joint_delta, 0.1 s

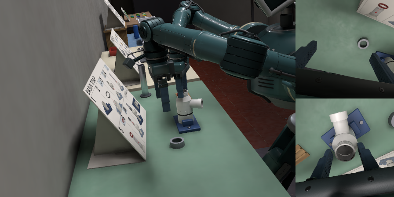R joints -52 136 68 122 -65 82 -82, 354 -156 133, 0 0 -100, 45 89 0, 52. L joints 116 26 -95 88 -67 98 -118, 462 92 207, 0 0 -100, 0 -100 0, 110. Torso joints 305. Base. Camera 580 1056 569, -7 -94 -34, -98 13 -15

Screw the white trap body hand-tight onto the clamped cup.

R500500500500500500500478
